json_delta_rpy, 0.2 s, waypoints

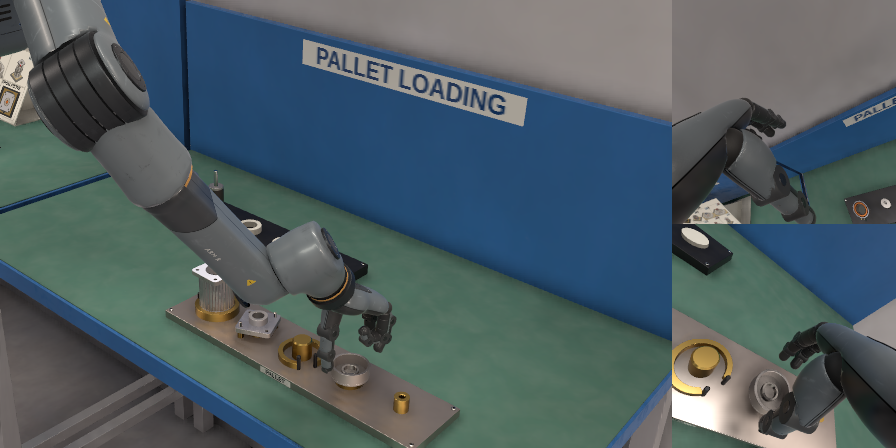R 217 -580 68, 0 0 -100, 94 -34 0, 72, tips 17 2 124, 28 91 125, 6 91 125, -13 40 67. L 577 -54 647, 0 0 -100, -100 0 0, 96, tips 17 13 122, 29 -106 123, 6 -107 125, -18 -107 121. Camera -696 -1005 769, 80 40 -45, 47 -88 5

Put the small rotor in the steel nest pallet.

{"right": {"position": {"x": 11.7, "y": 7.6, "z": 22.8}, "rotation": {"roll": 0.1, "pitch": 0.0, "yaw": 0.0}, "thumb": {"thumb_x": 0.1, "thumb_y": 0.1, "thumb_z": 0.0}, "index": {"index_x": 0.3, "index_y": -0.3, "index_z": -0.1}, "middle": {"middle_x": 0.0, "middle_y": 1.0, "middle_z": 0.0}, "ring": {"ring_x": -0.1, "ring_y": 0.0, "ring_z": -0.4}}, "left": {"position": {"x": 0.1, "y": 0.1, "z": 0.0}}}
